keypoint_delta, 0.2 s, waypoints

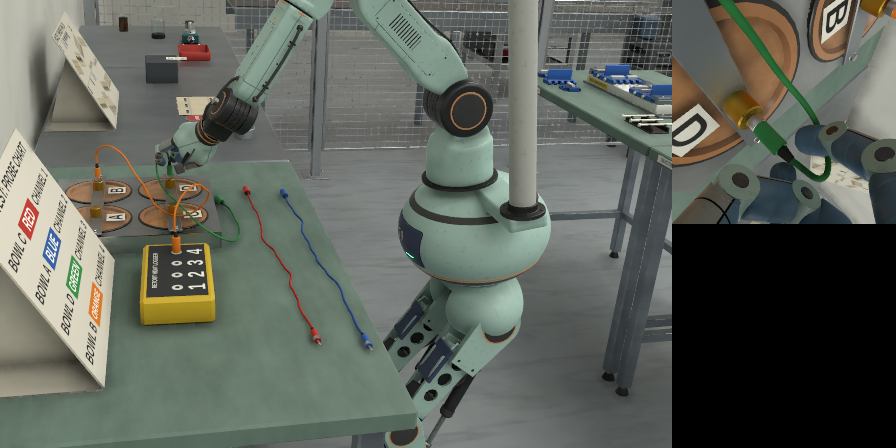R -332 591 1686, -61 62 49, -49 -78 38, 26, tips 0 28 101, 15 9 146, -15 8 146. Base. Camera 689, 2 39 92, 100 -5 0

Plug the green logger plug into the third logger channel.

R512460493512504505500516483t500500501i499500500m500500499 B500500500
